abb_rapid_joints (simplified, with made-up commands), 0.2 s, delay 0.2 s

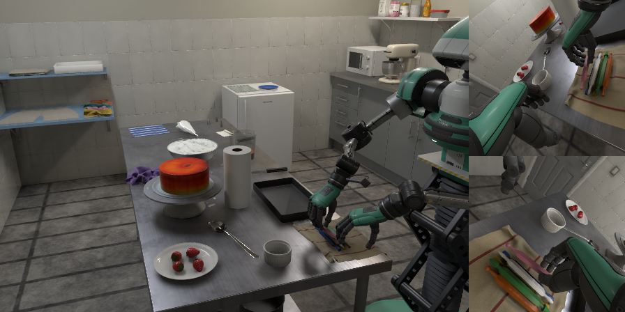R joints 48 22 -64 87 23 -66 48, 543 -21 895, 1 0 -100, 98 19 1, 8, tips 15 36 125, 21 59 126, 4 58 126, -12 55 122, -28 56 109. L joints 37 44 -40 92 65 -52 -16, 551 170 945, 11 -10 -99, -73 67 -14, 60, tips 15 -10 124, 21 -84 125, 4 -85 125, -13 -85 121, -28 -87 109. Torso joints 354. Base. Camera 1228 1047 1594, -31 -89 -34, -94 33 -1
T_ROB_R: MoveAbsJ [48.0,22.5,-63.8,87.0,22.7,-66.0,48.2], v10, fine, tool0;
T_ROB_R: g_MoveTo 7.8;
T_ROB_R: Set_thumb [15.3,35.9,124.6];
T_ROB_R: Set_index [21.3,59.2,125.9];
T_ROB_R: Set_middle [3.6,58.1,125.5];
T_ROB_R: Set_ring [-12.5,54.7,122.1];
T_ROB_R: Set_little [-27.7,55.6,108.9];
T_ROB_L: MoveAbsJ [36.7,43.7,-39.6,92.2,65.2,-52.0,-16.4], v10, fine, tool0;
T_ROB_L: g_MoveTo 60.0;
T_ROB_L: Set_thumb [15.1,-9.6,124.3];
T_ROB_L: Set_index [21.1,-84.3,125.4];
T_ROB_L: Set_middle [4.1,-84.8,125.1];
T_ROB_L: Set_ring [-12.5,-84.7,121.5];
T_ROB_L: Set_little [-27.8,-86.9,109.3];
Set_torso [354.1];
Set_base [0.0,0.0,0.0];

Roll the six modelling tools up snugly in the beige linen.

T_ROB_R: MoveAbsJ [45.8,22.4,-63.5,90.9,18.6,-71.8,55.5], v80, fine, tool0;
T_ROB_R: g_MoveTo 0.0;
T_ROB_R: Set_thumb [15.2,43.3,122.5];
T_ROB_R: Set_index [21.1,54.5,124.5];
T_ROB_R: Set_middle [3.7,57.2,124.4];
T_ROB_R: Set_ring [-12.2,53.1,121.0];
T_ROB_R: Set_little [-27.6,55.5,108.9];
T_ROB_L: g_MoveTo 59.9;
T_ROB_L: Set_thumb [15.2,-9.6,124.3];
T_ROB_L: Set_index [21.1,-83.9,125.6];
T_ROB_L: Set_middle [4.1,-84.6,125.0];
T_ROB_L: Set_ring [-12.5,-84.9,121.5];
T_ROB_L: Set_little [-27.6,-86.0,109.2];
Set_base [0.1,0.0,0.0];
